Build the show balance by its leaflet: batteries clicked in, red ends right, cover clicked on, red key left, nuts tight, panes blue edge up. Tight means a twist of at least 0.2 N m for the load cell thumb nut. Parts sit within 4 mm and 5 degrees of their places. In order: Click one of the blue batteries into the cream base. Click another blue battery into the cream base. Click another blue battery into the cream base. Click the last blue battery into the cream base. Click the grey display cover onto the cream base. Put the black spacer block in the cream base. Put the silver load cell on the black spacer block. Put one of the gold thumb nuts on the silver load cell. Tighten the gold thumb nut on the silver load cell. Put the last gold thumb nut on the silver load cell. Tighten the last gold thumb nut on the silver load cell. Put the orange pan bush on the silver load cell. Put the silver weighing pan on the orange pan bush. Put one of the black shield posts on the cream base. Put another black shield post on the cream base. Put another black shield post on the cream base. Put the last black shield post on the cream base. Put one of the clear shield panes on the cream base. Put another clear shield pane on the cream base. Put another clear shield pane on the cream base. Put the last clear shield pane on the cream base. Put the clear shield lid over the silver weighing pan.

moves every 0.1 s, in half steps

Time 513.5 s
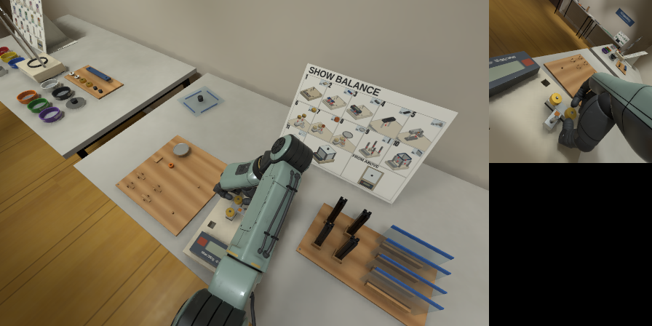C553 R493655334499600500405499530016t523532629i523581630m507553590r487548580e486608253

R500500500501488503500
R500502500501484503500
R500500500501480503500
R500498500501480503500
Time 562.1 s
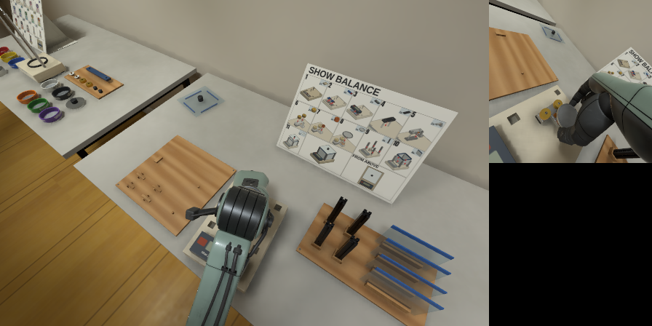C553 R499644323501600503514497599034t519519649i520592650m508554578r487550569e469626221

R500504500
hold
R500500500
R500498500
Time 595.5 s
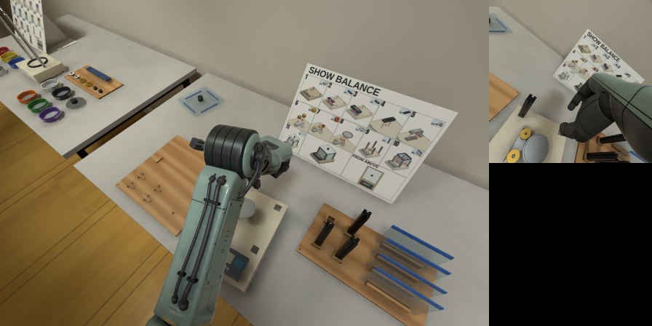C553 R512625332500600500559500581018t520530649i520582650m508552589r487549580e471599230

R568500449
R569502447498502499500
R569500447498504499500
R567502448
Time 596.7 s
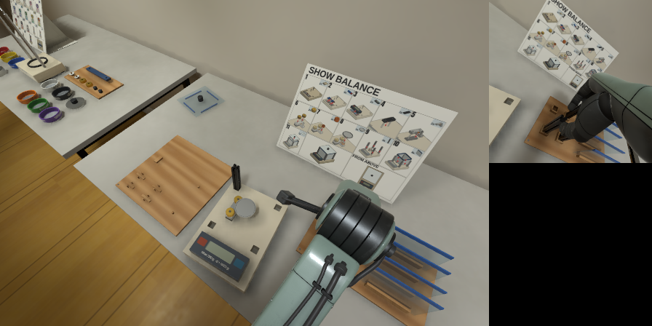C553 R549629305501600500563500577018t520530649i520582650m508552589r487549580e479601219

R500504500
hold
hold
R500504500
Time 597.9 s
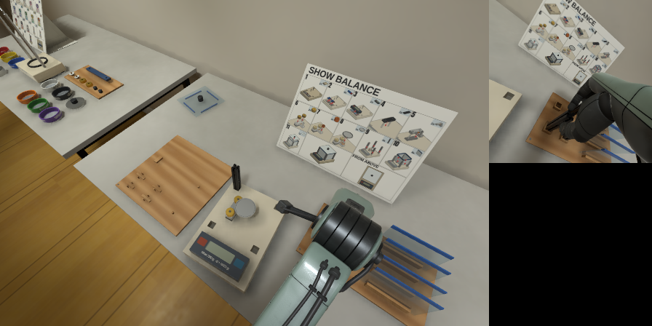C553 R549637305501600500564500577018t520530649i520582650m508552589r487549580e477602218

R500510500
hold
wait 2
Rt500503500i500497500
Rt500505500i501496500
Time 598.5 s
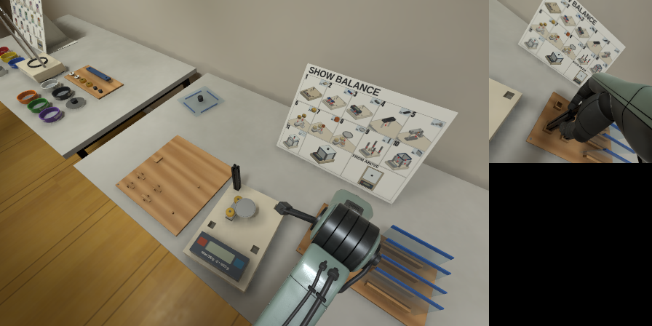C553 R549638305501600500564499577016t520532649i520581650m508552589r487549580e477602218

hold
Rt500504500i501496500
Rt500504500i500496500
Rt500504500i500496500
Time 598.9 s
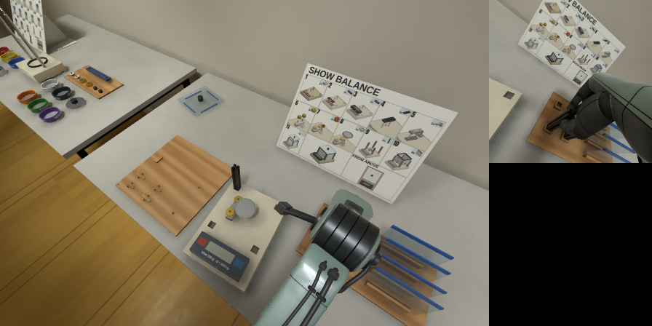C553 R549638305501600500564499577008t520537649i521576650m508552589r487549580e477602218

Rt500504500i500496500
Rt499504500i500496500
Rt499500500i500498500
Rt500504499i500496499r500500499
Rt501509497i501492497m500500497r500500497
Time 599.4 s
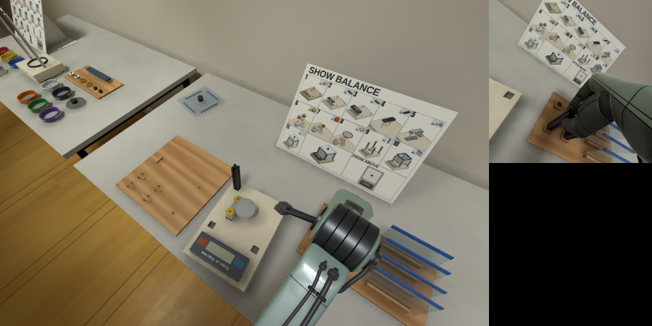C553 R549638305501600500564499577004t519539649i521573650m508552589r487549579e477602218

Rt502513496i502489496m500499496r500500496
Rm500500496
Rt501510497i502491497m500500496r500500497
Rm500500496r500500497
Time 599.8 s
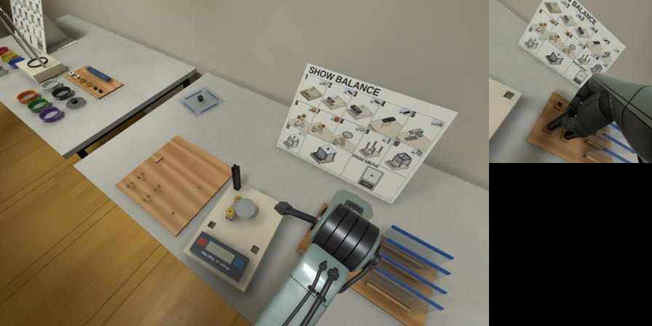C553 R549638305501600500564499577000t520543648i522570649m508552584r487549575e477602218

Rm500500496r500500497
Rm500500496r500501497
Ri501491497m500500496r500501497
hold
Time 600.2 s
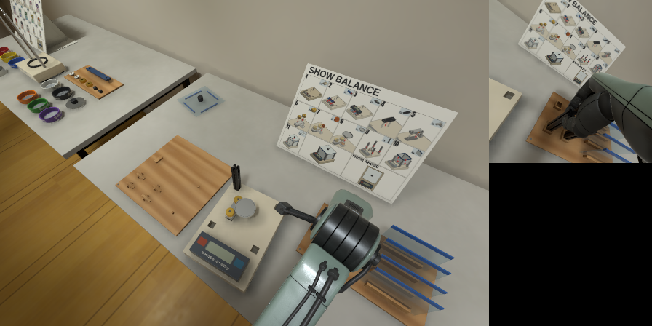C553 R549638305501600500564499577000t520543648i522570649m509552579r487550571e477602218

R500496500m500501497r500501497
R500494500
R500488500
R500484500m500501499r500501499
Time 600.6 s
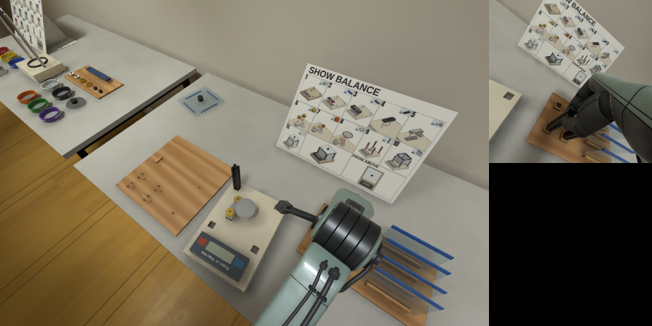C553 R549636305501600500564499577000t520543648i522570649m509553576r487550568e477602218

R500480500
R500478500
R500478500
R501478498
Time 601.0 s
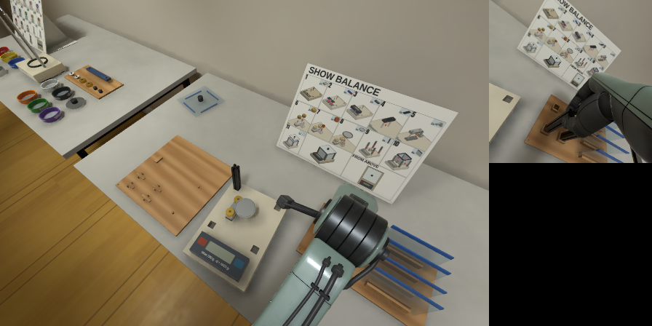C553 R549632305501600500564499577000t520543648i522570649m509554576r487551568e478601219

R500476500
R500476500
R500478500
R500480500
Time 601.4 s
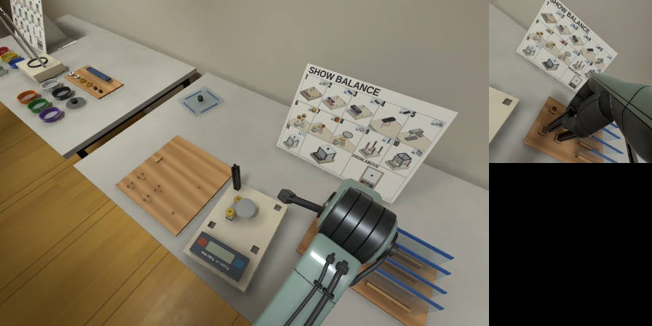C553 R549627305501600500564499577000t520543648i522570649m509554576r487551568e479601220

R500486500
hold
R500498500
hold
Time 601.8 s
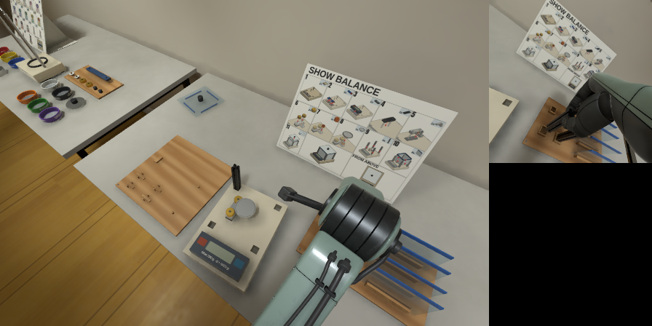C553 R549625305501600500564499577000t520543648i522570649m509554576r487551568e480601220

hold
R491500496
R480498494
R470498491500498500500
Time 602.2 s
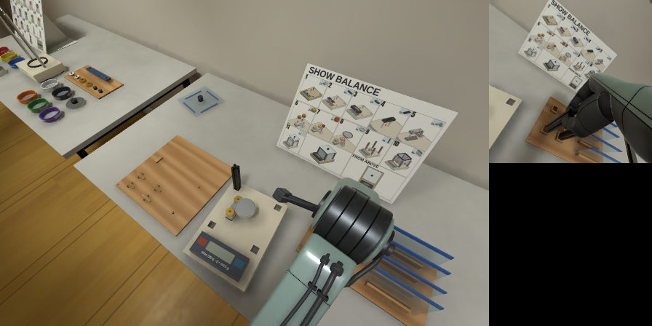C553 R547625305501600500564499577000t520543648i522570649m509554576r487551568e478601219

R461498487
R450500485501498498500
R444500483
R439500480500496500500
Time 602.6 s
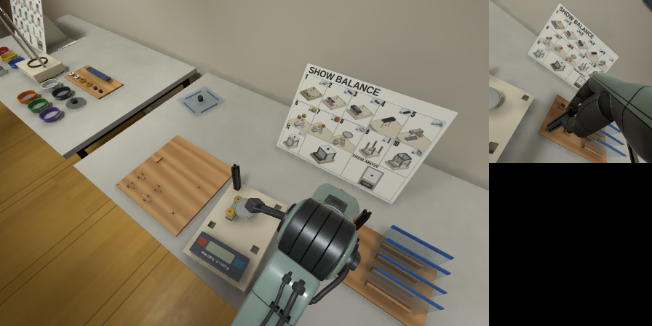C553 R535625301502600501562498578000t520543648i522570649m509554576r487551568e471603213

R438500482502496501500
R438500482502498501500
R439500480500498500500
R441500481500496500500
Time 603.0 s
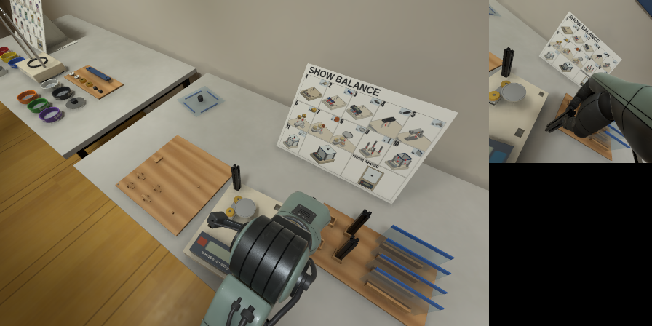C553 R521625297503600502560497580000t520543648i522570649m509554576r487551568e464605205

R439500484
R440500497502498501500
R445500512
R445500522
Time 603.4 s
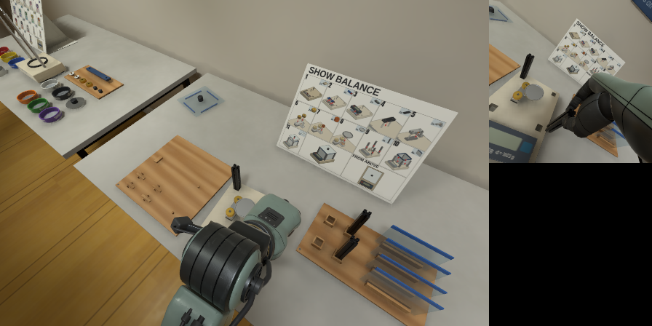C553 R508625297503600503560496580000t520543648i522570649m509554576r487551568e459606199

R445498531500500500500
R445498534
R445500534
R445500531
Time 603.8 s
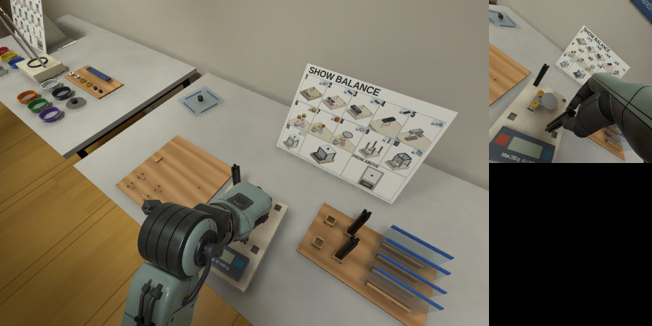C553 R496625304503600503560496580000t520543648i522570649m509554576r487551568e459605201

R445500531
R446500532
R445498531
R444498528
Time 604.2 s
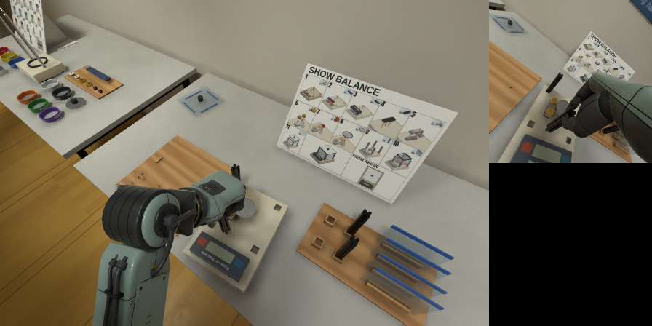C553 R484625311503600503560496580000t520543648i522570649m509554576r487551568e459605205

R446498529
R457502527
R469508518
R484512511
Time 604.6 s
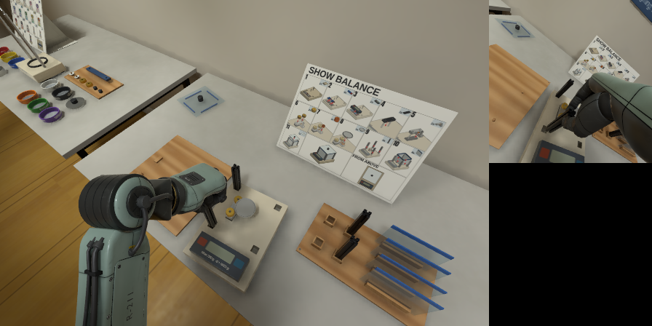C553 R475626316503600503560496580000t520543648i522570649m509554576r487551568e459605209

R493514503
R500510500
Rt502509497
hold
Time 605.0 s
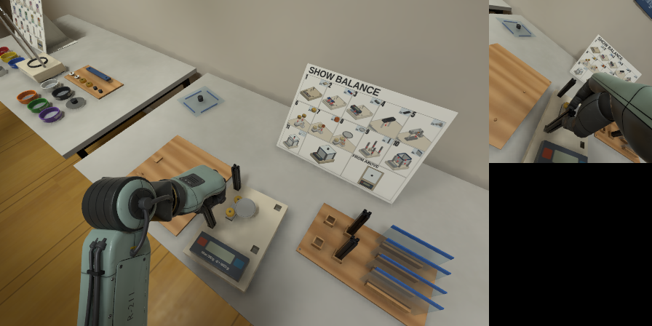C553 R475628316503600503559496580000t520543648i522570649m509554576r487551568e459605209

R500498500
hold
hold
R500500500
R499502502
